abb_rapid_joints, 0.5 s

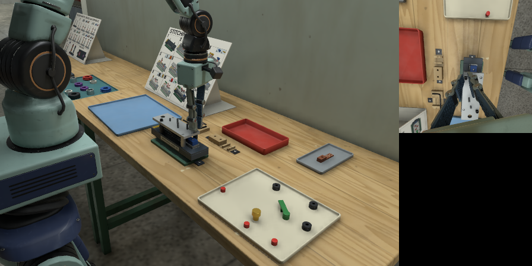R joints -18 26 -17 121 12 35 64, 438 23 109, 0 0 -100, -95 -32 0, 16. Torso joints 430. Base. Camera -107 -693 522, 55 71 -45, 79 -61 1
MoveAbsJ [-17.9,25.6,-16.9,120.7,12.2,35.1,63.6], vmax, fine, tool0;
g_MoveTo 16.2;
Set_torso [430.2];
Set_base [0.0,0.0,0.0];

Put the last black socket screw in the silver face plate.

MoveAbsJ [-4.4,25.1,-1.5,120.5,0.7,34.6,10.8], vmax, fine, tool0;
g_MoveTo 16.0;
Set_base [-0.1,-0.1,0.0];
